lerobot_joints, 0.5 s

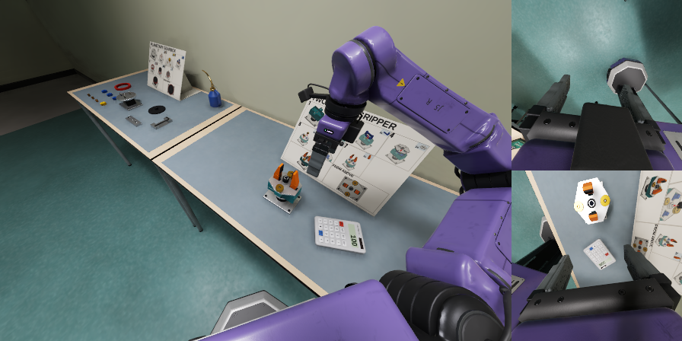R joints 115 67 99 118 54 150 -41, 380 -262 1061, 0 0 -100, 60 -80 0, 94. L joints 163 81 47 96 -2 -164 89, 399 481 1074, 0 0 -100, 0 -100 0, 94. Torso joints 644. Base. Head -15 48. Camera 126 -20 1359, 65 -17 -74, -26 -97 0
{"right_j1.pos": 115.5, "right_j2.pos": 66.9, "right_j3.pos": 99.4, "right_j4.pos": 117.8, "right_j5.pos": 54.4, "right_j6.pos": 149.8, "right_j7.pos": -41.3, "right_grip.pos": 100, "left_j1.pos": 163.1, "left_j2.pos": 80.7, "left_j3.pos": 47.0, "left_j4.pos": 96.4, "left_j5.pos": -1.9, "left_j6.pos": -163.9, "left_j7.pos": 89.2, "left_grip.pos": 100, "t1.pos": 644.4, "forward.pos": 0.0, "left.pos": 0.0, "turn_left.pos": 0.0, "pan.pos": -15.0, "tilt.pos": 48.0}

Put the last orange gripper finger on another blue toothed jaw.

{"done": true}
